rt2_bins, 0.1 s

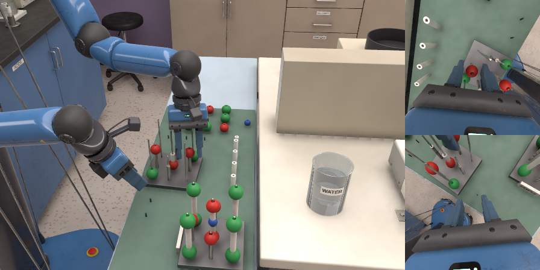R 455 -172 92, 35 35 -87, 71 -71 0, 41. L 559 -50 89, 5 -20 -98, -97 -26 0, 40. Base. Camera 752 -860 714, -16 81 -57, 98 18 -2

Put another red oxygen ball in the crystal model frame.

0 128 128 128 128 128 128 143 128 128 128 128 128 128 154 128 128 128
